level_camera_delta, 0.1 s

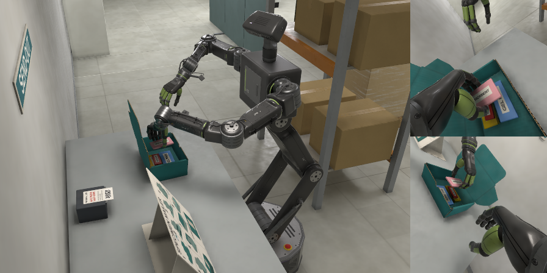R -181 947 1829, -22 97 -8, -62 -21 -76, 46, tips 15 16 124, 21 77 126, 4 77 126, -13 77 122, -28 80 110. L -208 997 1566, -1 100 2, 43 2 -90, 51, tips 16 -15 124, 20 -81 126, 4 -81 125, -12 -79 121, -28 -78 109. Base. Camera 1119, -1 53 85, 100 1 0

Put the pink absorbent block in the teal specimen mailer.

R500500499500500500501t500500501i500501500m500500500r500501500l500500500 L500501500500500500485t499484498i500509499m500506499r500501500l500500500 B500500500
